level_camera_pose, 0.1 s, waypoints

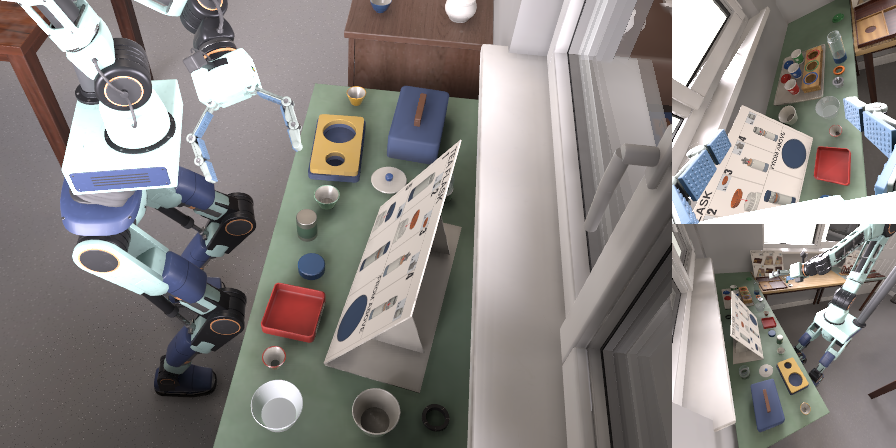R -133 749 718, 32 50 -81, -93 31 -18, 138. Base. Camera 1152, 0 78 62, 100 0 0
R467687429532550419407531482138 B500500500

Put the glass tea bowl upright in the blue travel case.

B476456500
